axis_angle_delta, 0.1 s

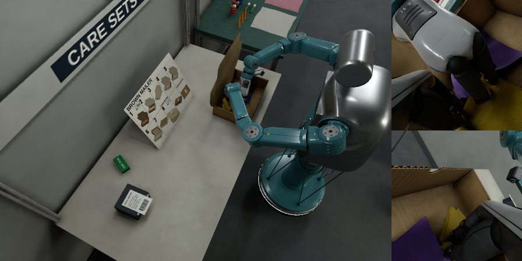R 517 -56 30, 20 5 -98, -22 97 0, 0, tips 15 35 125, 22 50 126, 1 51 125. L 586 -40 28, 20 4 -98, -22 98 0, 0, tips 16 -38 125, 22 -50 126, 3 -47 124. Base. Camera 341 915 1228, 22 -48 -85, -90 -43 0

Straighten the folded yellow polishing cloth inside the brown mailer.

right position: -0.5 0.5 1.5; rotation: -0.07 -0.42 -0.90 1.4; gripper: 0.0; thumb: 0.4 3.7 -1.8; index: -0.4 -2.4 -1.2; middle: 0.3 -1.1 -0.7
left position: -0.3 0.5 1.5; rotation: 0.33 -0.26 -0.91 1.5; thumb: 0.4 -3.5 -1.8; index: -0.4 2.4 -1.3; middle: 0.2 0.9 -0.5
